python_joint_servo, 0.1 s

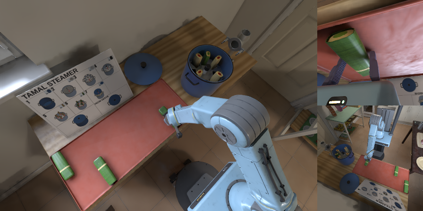R joints -3 49 -3 114 17 8 -20, 556 3 841, 18 0 -98, 0 100 0, 57. Torso joints 579. Base. Camera 457 237 1655, 23 -30 -93, -65 -76 8
arm.servo_j([-0.044, 0.852, -0.052, 1.994, 0.291, 0.144, -0.345])
arm.gripper.move(0.057)
torso.move(0.579)
base.move(0.000, 0.000, 0.000)

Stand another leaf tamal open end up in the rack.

arm.servo_j([0.049, 0.839, 0.068, 2.115, 0.359, -0.172, -0.291])
